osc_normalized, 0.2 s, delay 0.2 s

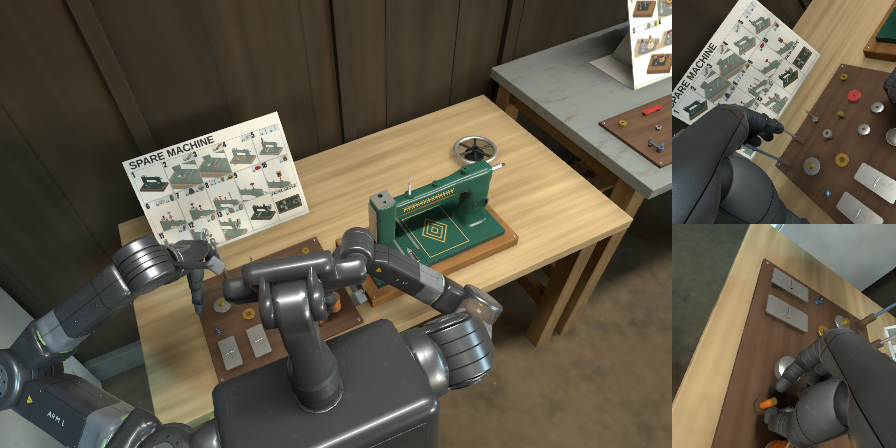R 361 -78 44, 0 0 -100, 20 98 0, 8, tips 15 31 124, 16 63 126, 6 43 74, -10 40 66, -21 39 60. L 384 123 266, 0 0 -100, -91 42 0, 96, tips 15 12 123, 21 -106 124, 4 -106 125, -13 -107 122, -28 -104 102. Base. Camera -244 28 1036, 64 -19 -75, -37 -93 -8

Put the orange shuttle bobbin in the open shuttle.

[0.003, -0.004, -0.020, 0.000, 0.000, 0.000, 0.84, 0.000, 0.000, 0.000, 0.000, 0.000, 0.000, 0.000, 0.000, 0.000, 0.000, 0.000, 0.000, 0.000, 0.000, 0.000, 0.000, 0.000, 0.000, 0.000, 0.000, 0.000, -1.00, 0.000, 0.000, 0.000, 0.000, 0.000, 0.000, 0.000, 0.000, 0.000, 0.000, 0.000, 0.000, 0.000, 0.000, 0.000, 0.000, 0.000, 0.000]
